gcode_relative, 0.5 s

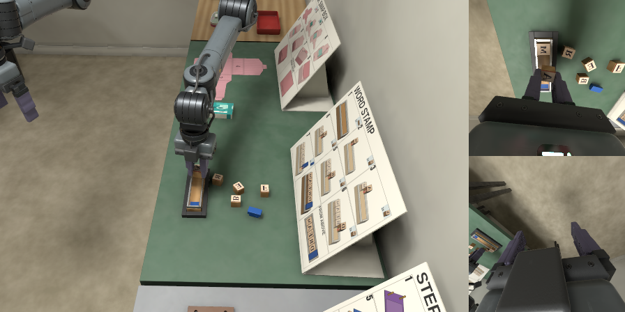R 525 -100 1021, 0 0 -100, 0 -100 0, 94. L 367 297 847, 0 0 -100, -26 97 0, 25. Base. Camera 897 660 1552, -63 -30 -71, -45 89 1

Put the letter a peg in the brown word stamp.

T2 G91 G1 X-5.2 Y-8.2 Z-5.4 A-0.2 B0.4 C9.2 S0.0
